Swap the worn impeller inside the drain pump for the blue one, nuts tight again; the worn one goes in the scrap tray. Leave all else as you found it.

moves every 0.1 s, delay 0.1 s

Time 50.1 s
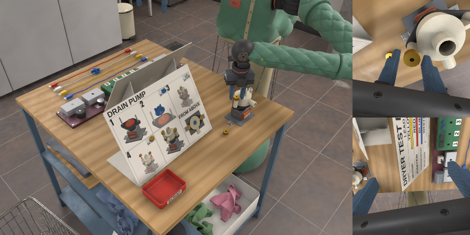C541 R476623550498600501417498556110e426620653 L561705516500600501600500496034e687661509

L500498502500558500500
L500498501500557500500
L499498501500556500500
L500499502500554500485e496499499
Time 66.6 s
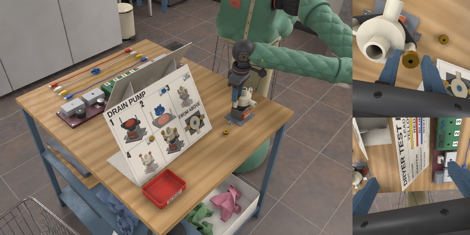C541 R476623550498600501417498556110e426620652 L562705515501600499442500419034e686667509

L500498502500554500500
L500498502499556500500e495497498
L500498502499557500500e495496498
L500498502500556500500e495498498
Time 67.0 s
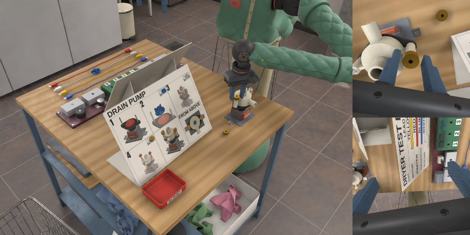C541 R476623550498600501417498556110e426620652 L561704514500600499401500483034e686666509

L500499502500556500500e494500498
L500499501500555500500e494500498
L499498501500556500500e494499498
L499498501500556500500e494498498
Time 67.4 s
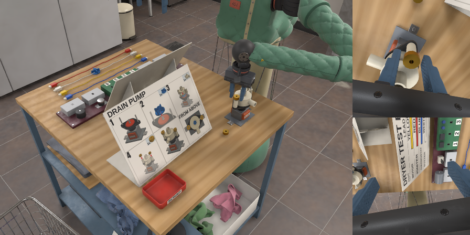C541 R476623550498600501417498556110e426620652 L560704514499600499428500569034e686664509

L500499502500556500500
L500498501499556500500
L500498501499557500500
L499498501500557500500e494498498
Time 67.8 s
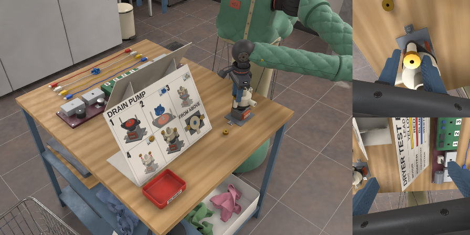C541 R476623550498600501417498556110e426621652 L560704515499600500491500600034e686663509

L499498502500555500500e495497498
L500498502500556500500e495498499
L501499502500556500500e495500499
L500499501499557500500e495500499
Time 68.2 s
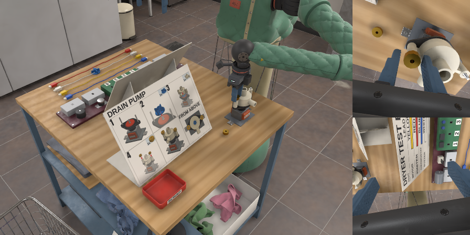C541 R476623550498600501417498556110e426620652 L560704516499600501566500575034e686662509

L500499502499557500500e495501498
L499498502500556500500e495500498
L500499502500556500500e495501499
L499497501500556500500e495500499
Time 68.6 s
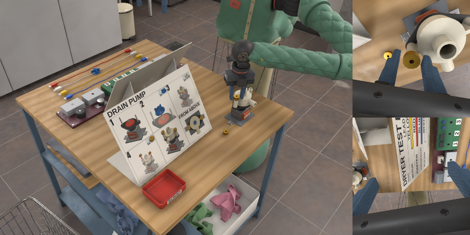C541 R476623550498600501417498556110e426620652 L561705516500600501600500493034e687661508

L500498502500557500500e496500499
L500499502500556500500e496500498
L500498501500556500500e496500498
L500498501500552500485e496502499
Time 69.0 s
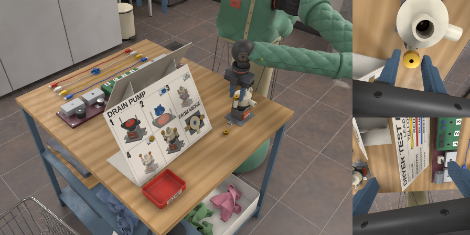C541 R476623550498600501417498556110e426621652 L562705516501600501562500422034e687660508

L500498501500535500500e496500499
L500499502500514500500
L500499501500503500500
hold
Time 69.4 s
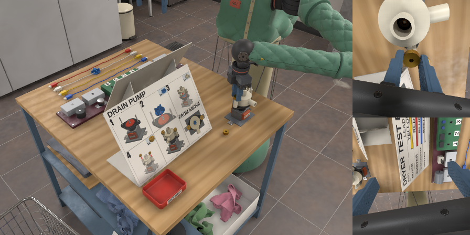C541 R476623550498600501417498556110e426620652 L562704516501600501534500406025e687659508

L500499501499500500492
hold
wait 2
L500499501500477500500
L501499501500455500500
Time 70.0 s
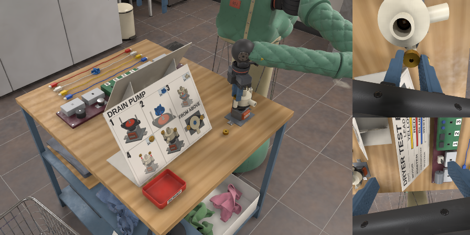C541 R476623550498600501417498556110e426620652 L562704516501600501534500406025e687659508

L501499501500445500500
L500499502500444500500e495503499
L500499502500444500500e494501498
L500499502500444500500
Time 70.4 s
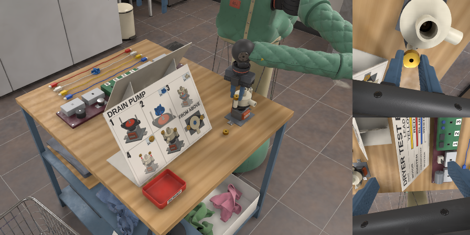C541 R476623550498600501417498556110e426620652 L561704516500600501592500461025e687660509

L500499502500445500500
L500499502500444500500
L500498502500445500500
L500498502500445500500e494503499
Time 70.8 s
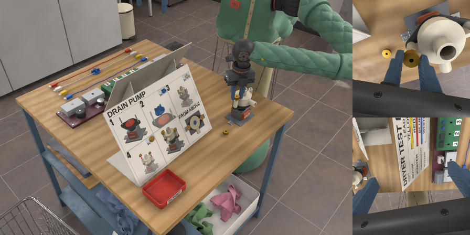C541 R476623550498600501417498556110e426621652 L561704516499600501592500540025e687662509

L499498502500445500500e494502499
L499498502500445500500e494504499
L499498502500444500500e494505499
L499498502500445500500e494505499
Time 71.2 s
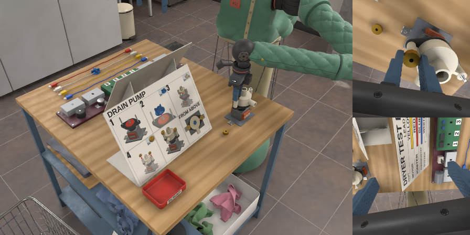C541 R476623550498600501417498556110e426620652 L560704515499600500534500594025e687662509

L499498501500446500500e494505499
L499498501500446500500e494506499
L499498501500445500500e494506499
L498498501500444500500e495505499
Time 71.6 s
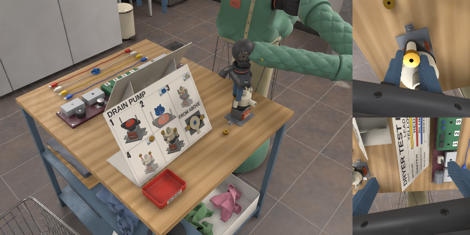C541 R476623550498600501417498556110e426620652 L561704515499600499457500590025e686663509

L498498501500444500500e495505499
L498498501500445500500e495505499
L499498500500446500500e495505499
L499497500499444500500e496505499
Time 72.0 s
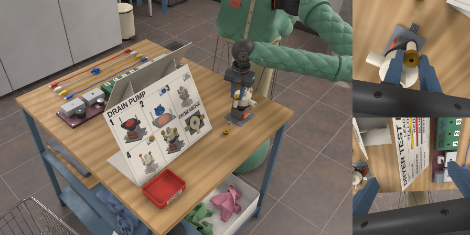C541 R476623550498600501417498556110e426620652 L561704514500600499409500541025e686664509

L499497500499444500500e496505499
L499497500499445500500e495505499
L499496500499445500500e495505499
L500497500499449500500e495504499
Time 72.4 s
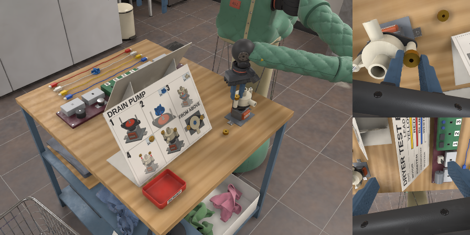C541 R476623550498600501417498556110e426620652 L562704514501600499408501461025e686666509

L500497500499468500500
L500498500500488500500
hold
hold
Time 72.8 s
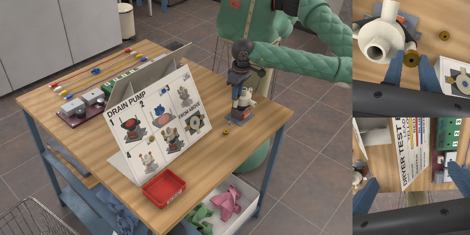C541 R476623550498600501417498556110e426621652 L562704515501600500437501422025e686666509

L500488500
L500478499
L501474493
L501477486499501500500
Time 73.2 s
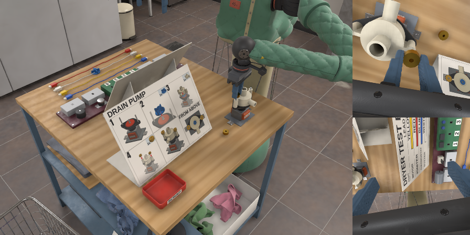C541 R476623550498600501417498556110e426621652 L562698514501600500437501422025e685664508

L500486471500502500500
L499494457500502500500
L499504448500502500500
L499513446499502500500e492503498
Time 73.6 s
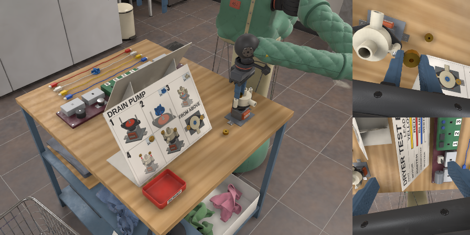C541 R476623550498600501417498556110e426621652 L562694499501600500435501424025e685663508

L499525459499502500500e492507499
L499536474e493514500
L499549490499501500500e495521502
L499555498e496524503
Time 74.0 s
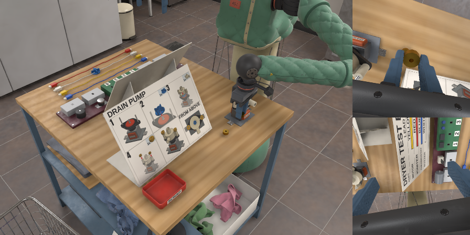C541 R476623550498600501417498556110e426620653 L562707483501600500434501425025e684667509

L500553502e496523503
L500548502e495521503
L500534502
L500523502
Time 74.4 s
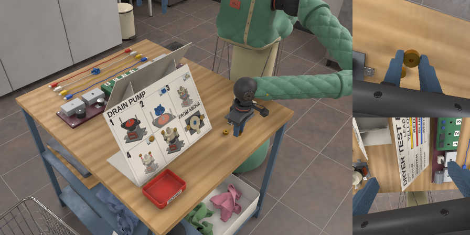C541 R476623550498600501417498556110e426620653 L562729483501600500433501425025e685674510

L501514503
L500508502
L500504501
hold
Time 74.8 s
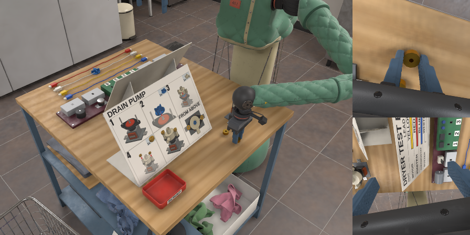C541 R476623550498600501417498556110e426620653 L562735483501600500433501425025e685676511

hold
L500498501500500500515
hold
hold
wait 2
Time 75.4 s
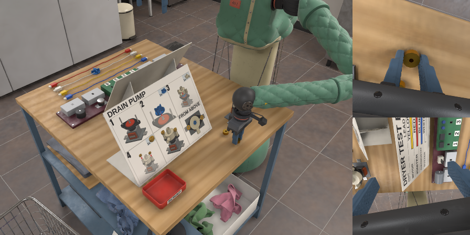C541 R476623550498600501417498556110e426620653 L562736483501600500433501425025e685676511

hold
L500497502
L499489502
L499479501
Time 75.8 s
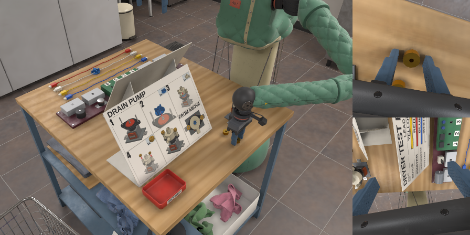C541 R476623550498600501417498556110e426620653 L562735483501600500433501425040e685676511

L499465502
L500456502e494485495
L500447501e493481494
L501443500e492481494
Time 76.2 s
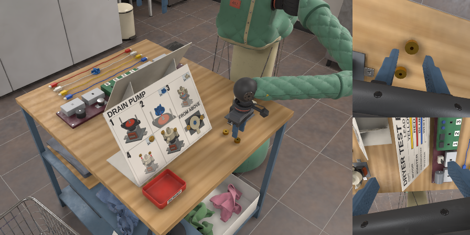C541 R476623550498600501417498556110e425620653 L562720483501600499433500425040e685669509

L501444502
L501450507
L503460518500501500500
L506469530500501500508
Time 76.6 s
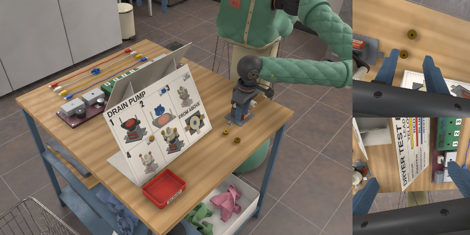C541 R476623550498600501417498556110e426620653 L562698485501600500433500426040e685662508

L510480546500502500500
L512488556e509497502
L513495560500502500500
L511498556
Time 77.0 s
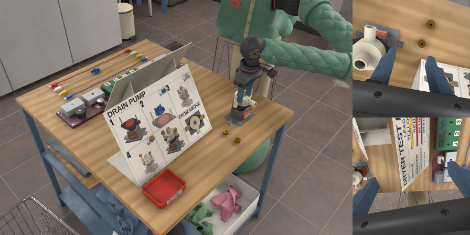C541 R476623550498600501417498556110e426620653 L566692501500600499432500427048e689661509

L508502548501502500500
L506507538
L504513523
L501518511
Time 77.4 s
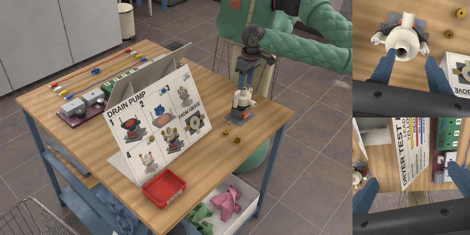C541 R476623550498600501417498556110e426621652 L570693521500600499430499429048e693662511

L500519505
L501517503
L501515502
L500514502500500500460
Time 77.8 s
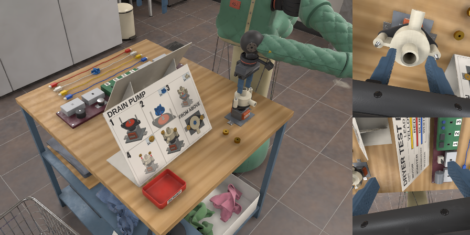C541 R476623550498600501417498556110e426621652 L571701523500600500430500429048e694665512

L500508502499500500460
L500502501499500500460
L500499501500500500465e496499499
hold
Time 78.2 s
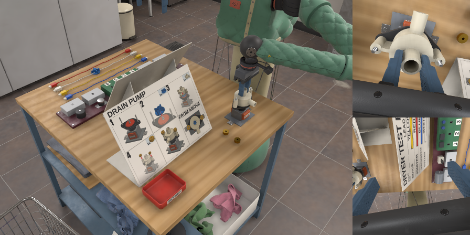C541 R476623550498600501417498556110e426621652 L571705523500600499430500429027e695667512

hold
hold
hold
L500489501
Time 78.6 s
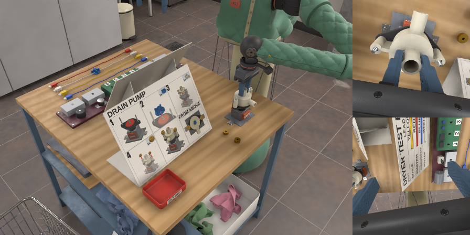C541 R476623550498600501417498556110e426620652 L571705523500600499430500429027e695666512

L500479501
L500470501
L500466500
L499467499
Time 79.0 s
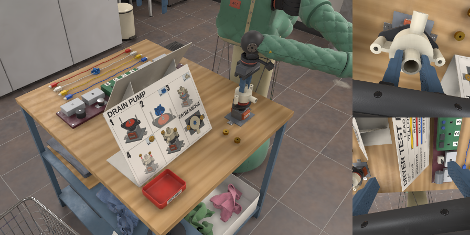C541 R476623550498600501417498556110e426620652 L571698523500600500430500429027e694664511

L496472495
L489481485
L481488474e477497492
L474495462e471499491
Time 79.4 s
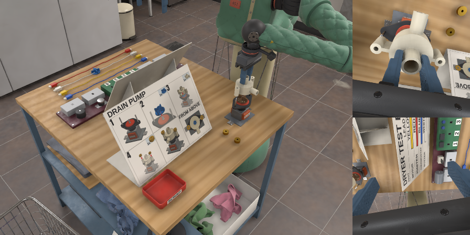C541 R476623550498600501417498556110e426620652 L568687518500600499430500429027e689659509

L471500455e469502491
L471508451e467506492
L472515451499500500500e467509493
L473523452e467511494
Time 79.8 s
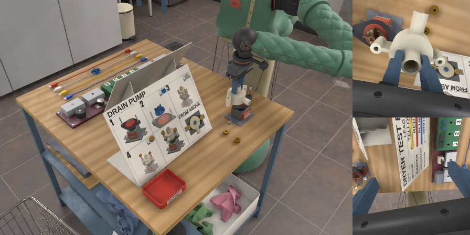C541 R476623550498600501417498556110e426620652 L556689498501600500430501429027e677660506

L473528454e465513494
L473531456e464514495
L473533457e463515496
L474534460e463514498
